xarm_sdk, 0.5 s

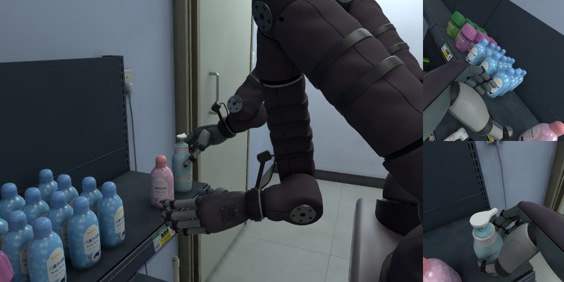R 668 -222 1018, 46 54 -71, 77 -64 0, 50, tips 16 9 140, 21 74 141, 4 75 141, -12 67 136, -27 69 121. L 529 30 1025, 88 -41 -24, -42 -91 0, 80, tips 15 6 140, 21 -89 141, 4 -89 141, -13 -90 136, -27 -93 121. Camera 198 658 1353, 38 -89 -27, -92 -40 0
right.set_servo_cartesian([667.6, -222.2, 1017.5, 179.6, -44.9, 50.2])
right.set_gripper_position(371)
right.move_thumb(16.0, 9.2, 139.7)
right.move_index(20.8, 73.7, 140.5)
right.move_middle(3.8, 74.5, 141.0)
right.move_ring(-12.4, 67.2, 136.4)
right.move_little(-27.3, 69.4, 121.0)
left.set_servo_cartesian([528.7, 30.1, 1024.5, 179.9, -75.9, -24.7])
left.set_gripper_position(596)
left.move_thumb(14.7, 5.9, 139.8)
left.move_index(21.2, -89.1, 140.9)
left.move_middle(4.1, -89.0, 140.8)
left.move_ring(-12.8, -90.0, 136.3)
left.move_little(-27.2, -92.7, 120.8)

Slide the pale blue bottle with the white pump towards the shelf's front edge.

right.set_servo_cartesian([666.8, -222.5, 1017.3, 179.7, -44.9, 50.2])
right.set_gripper_position(642)
right.move_thumb(15.2, -9.6, 139.8)
right.move_index(20.9, 92.3, 140.6)
right.move_middle(3.8, 93.0, 141.1)
right.move_ring(-12.4, 92.3, 136.4)
right.move_little(-27.3, 93.1, 121.2)
left.set_servo_cartesian([528.8, 29.9, 1024.4, 180.0, -75.9, -24.8])
left.set_gripper_position(595)
left.move_thumb(14.8, 5.7, 139.9)
left.move_index(21.1, -89.3, 140.9)
left.move_middle(4.1, -88.9, 140.8)
left.move_ring(-12.7, -89.3, 136.4)
left.move_little(-27.2, -92.3, 120.4)
